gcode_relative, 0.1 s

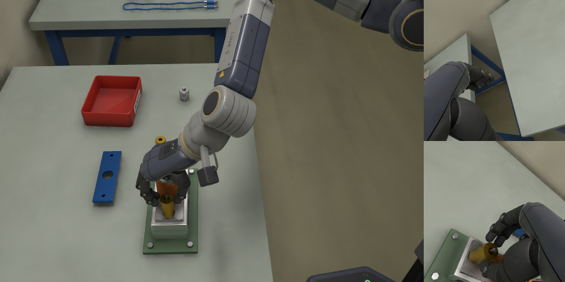R 544 -130 119, 0 0 -100, 98 -22 0, 26, tips 15 26 124, 23 67 125, 6 67 125, -10 40 66, -22 39 59. L 413 302 276, 0 0 -100, -100 0 0, 96, tips 15 12 123, 21 -106 124, 4 -106 125, -13 -107 122, -28 -104 102. Base. Camera 540 358 760, -12 -69 -71, -98 18 -1

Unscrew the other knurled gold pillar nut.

T1 G91 G1 X0.0 Y0.0 Z0.0 A0.2 B-0.2 C-11.8 S26.1
T2 G91 G1 X0.0 Y0.6 Z-0.2
